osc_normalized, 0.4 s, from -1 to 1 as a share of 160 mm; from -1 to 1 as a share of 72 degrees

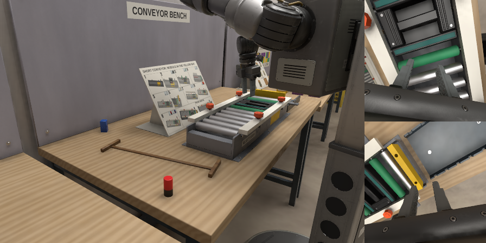R 410 -340 1047, 0 0 -100, 0 -100 0, 30. L 350 -6 976, -1 -17 -99, -98 21 -3, 44. Base. Camera -358 888 1214, 76 -56 -33, -60 -80 1

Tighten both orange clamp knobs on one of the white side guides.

[0.000, 0.000, 0.000, 0.000, 0.000, 0.000, 0.46, 0.044, 0.091, -0.010, 0.031, -0.002, -0.011, 0.19, 0.000, 0.000, 0.000]
